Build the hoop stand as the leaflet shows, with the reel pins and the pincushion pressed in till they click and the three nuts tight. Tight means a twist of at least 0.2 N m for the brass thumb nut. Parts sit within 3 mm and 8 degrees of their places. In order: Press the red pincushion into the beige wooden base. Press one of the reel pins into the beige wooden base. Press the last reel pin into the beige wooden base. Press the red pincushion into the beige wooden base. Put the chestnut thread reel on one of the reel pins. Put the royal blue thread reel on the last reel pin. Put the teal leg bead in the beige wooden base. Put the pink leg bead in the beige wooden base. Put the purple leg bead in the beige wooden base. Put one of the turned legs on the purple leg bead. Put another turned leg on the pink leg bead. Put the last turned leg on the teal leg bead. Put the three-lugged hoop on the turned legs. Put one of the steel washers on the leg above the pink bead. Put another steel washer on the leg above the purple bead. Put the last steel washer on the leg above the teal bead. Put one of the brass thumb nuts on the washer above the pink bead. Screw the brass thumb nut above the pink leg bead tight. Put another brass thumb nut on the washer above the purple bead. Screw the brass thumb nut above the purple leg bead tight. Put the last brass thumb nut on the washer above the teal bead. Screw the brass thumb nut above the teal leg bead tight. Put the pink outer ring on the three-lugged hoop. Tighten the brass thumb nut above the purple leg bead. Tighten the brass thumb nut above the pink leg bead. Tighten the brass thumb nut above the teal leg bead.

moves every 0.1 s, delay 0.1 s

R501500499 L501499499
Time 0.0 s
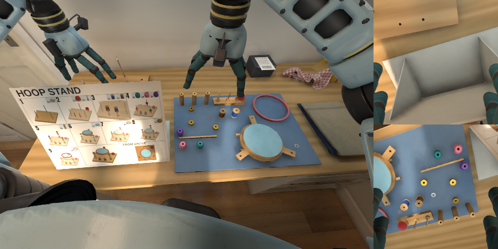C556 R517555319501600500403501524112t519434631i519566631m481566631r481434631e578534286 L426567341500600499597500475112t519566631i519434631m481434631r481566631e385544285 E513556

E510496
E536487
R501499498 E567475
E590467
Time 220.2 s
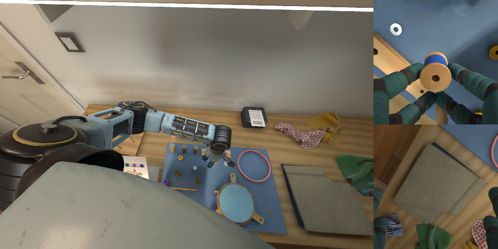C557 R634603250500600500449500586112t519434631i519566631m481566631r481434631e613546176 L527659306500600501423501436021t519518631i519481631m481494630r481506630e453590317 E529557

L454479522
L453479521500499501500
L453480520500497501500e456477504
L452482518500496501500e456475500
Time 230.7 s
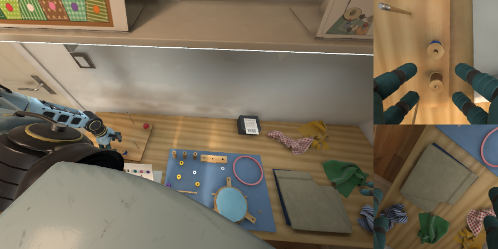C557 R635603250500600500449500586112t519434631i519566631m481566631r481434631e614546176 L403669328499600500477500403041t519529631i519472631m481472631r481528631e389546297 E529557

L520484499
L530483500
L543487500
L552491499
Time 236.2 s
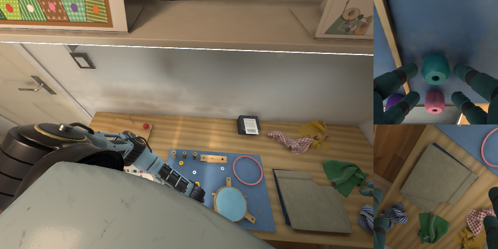C557 R634603250500600500449500586112t519434631i519566631m481566631r481434631e614546176 L487698265466594504488499401038t519527631i519473631m481473631r481527631e450607297 E529557

hold
L498500500
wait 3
L500501500
L501501500
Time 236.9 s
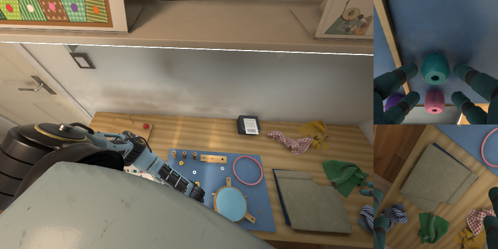C557 R634603250500600500449500586112t519434631i519566631m481566631r481434631e614546176 L487698265466594504488499401038t519527631i519473631m481473631r481527631e449607297 E529557

hold
hold
hold
Lt500495500i500505500m500504500r500495500
hold
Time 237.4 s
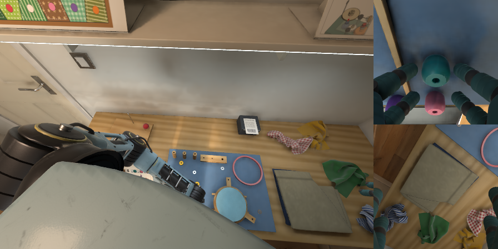C557 R634603250500600500449500586112t519434631i519566631m481566631r481434631e614546176 L488699265466594504488499401038t519527631i519473631m481473631r481527631e450607296 E529557

Lt500495500i500505500m500504500r500495500
Lt500495500i500505500m500504500r500495500
Lt500495500i500505500m500504500r500495500
Lt500499500i500501500m500504500r500495500
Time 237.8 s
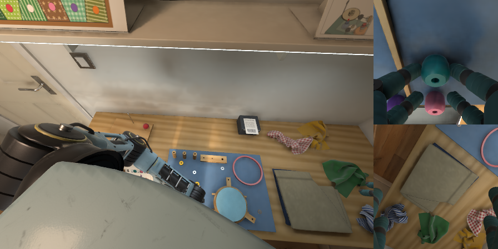C557 R634603250500600500449500586112t519434631i519566631m481566631r481434631e614546176 L488699265466594504488499401026t519520631i519478631m481478631r481520631e450607296 E529557

Lm500504500r500495500
Lm500504500r500495500
Lm500504500r500495500
Lm500504500r500495500
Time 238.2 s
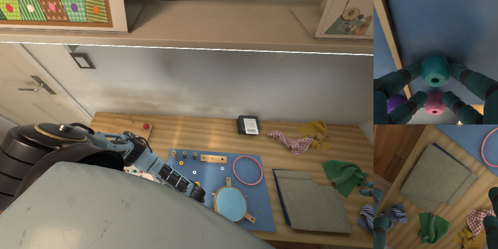C557 R634603250500600500449500586112t519434631i519566631m481566631r481434631e614546176 L488699265466594504488499401027t519521632i519478632m481483631r481515631e450607296 E529557

Lm500504500r500495500
Lm500504500r500495500
Lm500504500r500495500
L499498500m500504500r500495500
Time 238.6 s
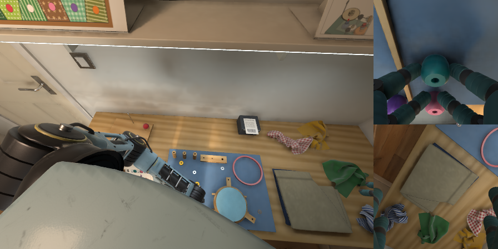C557 R634603250500600500449500586112t519434631i519566631m481566631r481434631e614546176 L488699265466594504488499401027t519521631i519478632m481488631r481509631e450607297 E529557

L500494500m500504500r500496500
L501489500m500504500
L503483500m500504500
L505477501m500505500
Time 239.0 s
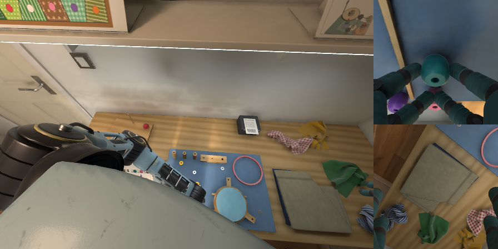C557 R634603250500600500449500586112t519434631i519566631m481566631r481434631e614546176 L488696265466594504487499401027t519521631i519478632m481491631r481506631e450607297 E529557

L506473504t500497499i500505499m500503499r500496498
L506472509t500495498i500508498m500505497r500493497
L506472516e501490515
L507473525t500495499e500488519
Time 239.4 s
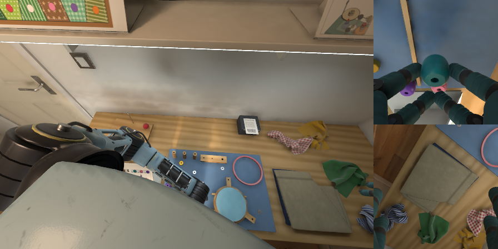C557 R634603250500600500449500586112t519434631i519566631m481566631r481434631e614546176 L491687268466594504488499401025t519520631i519479631m481492631r481505631e448605300 E529557

L507474532e499486520
L506476540t500496499
L506477544
L505478548
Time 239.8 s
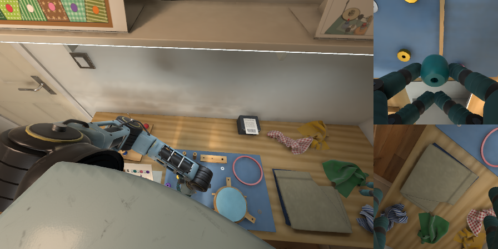C557 R634603250500600500449500586112t519434631i519566631m481566631r481434631e614546176 L494677280466594504488499401024t519519631i519479631m481492631r481505631e447600307 E529557

L504478549
L501479547
L496481544
L486483541e484480515
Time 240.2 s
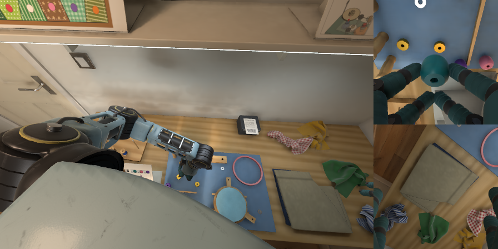C557 R634603250500600500449500586112t519434631i519566631m481566631r481434631e614546176 L495670297466594503488499401024t519519631i519479631m481492631r481505631e444594314 E529557

L476485538e477479513
L465487533e468479510
L457489528e462479505
L454489525e460478502
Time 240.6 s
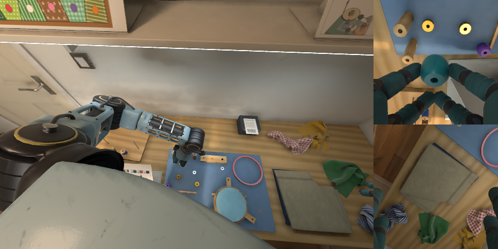C557 R634603250500600500449500586112t519434631i519566631m481566631r481434631e613546175 L486664310466594504488499401024t519519631i519479631m481492631r481505631e436586318 E529557

L453489525e461476499
L452488525
L451488524
L452488524
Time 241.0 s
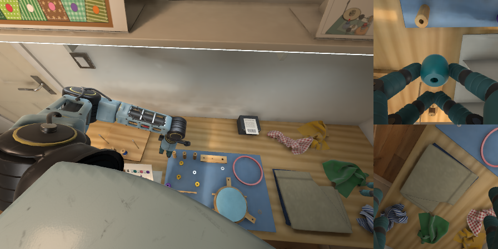C557 R635603250500600500449500586112t519434631i519566631m481566631r481434631e614546175 L470660320466594504487500401024t519519631i519479631m481492631r481505631e421578318 E529557

L454488524
L455490522
L455493520
L456495516
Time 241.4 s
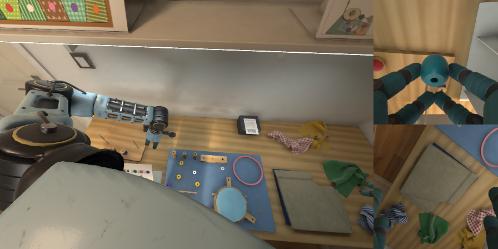C557 R635603250500600500449500586112t519434631i519566631m481566631r481434631e614546175 L454656328466594504488499401024t519519631i519479631m481492631r481505631e408568315 E529557

L458496514
L459497510501500501500
L460499508
L460500506
